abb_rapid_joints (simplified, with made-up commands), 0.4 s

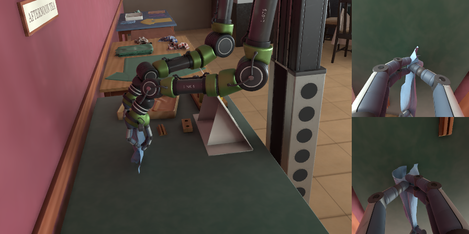R joints -18 3 83 -12 -48 -161, 525 -96 122, -1 0 -100, -100 -7 1, 0, tips 0 -11 142, 12 -2 146, -12 -6 143. L joints -20 1 85 -20 -50 -147, 510 91 121, -1 -1 -100, 100 7 -1, 0, tips 0 7 143, 12 -6 145, -12 -6 145. Torso joints 840. Base. Camera 454 1189 743, -7 -90 -42, -99 11 -7
T_ROB_R: MoveAbsJ [-17.8,2.6,83.1,-11.9,-47.5,-161.3], v10, fine, tool0;
T_ROB_R: g_MoveTo 0.0;
T_ROB_R: Set_thumb [0.0,-10.8,142.5];
T_ROB_R: Set_index [11.5,-1.6,145.6];
T_ROB_R: Set_middle [-11.5,-5.5,143.2];
T_ROB_L: MoveAbsJ [-20.5,1.0,84.8,-19.9,-50.4,-147.3], v10, fine, tool0;
T_ROB_L: g_MoveTo 0.0;
T_ROB_L: Set_thumb [0.0,7.3,142.9];
T_ROB_L: Set_index [11.5,-6.0,145.1];
T_ROB_L: Set_middle [-11.5,-5.8,144.9];
Set_torso [840.3];
Set_base [0.0,0.0,0.0];

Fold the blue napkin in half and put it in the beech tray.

T_ROB_R: MoveAbsJ [-17.9,1.9,91.1,-10.8,-54.8,-163.1], v100, fine, tool0;
T_ROB_R: Set_thumb [0.0,0.4,137.3];
T_ROB_R: Set_index [11.5,-14.4,138.2];
T_ROB_R: Set_middle [-11.5,-12.3,139.5];
T_ROB_L: MoveAbsJ [-20.4,0.3,92.7,-18.1,-57.3,-150.4], v100, fine, tool0;
T_ROB_L: Set_thumb [0.0,-6.2,135.8];
T_ROB_L: Set_index [11.5,5.8,139.6];
T_ROB_L: Set_middle [-11.5,3.7,140.6];
Set_base [0.0,0.1,0.0];
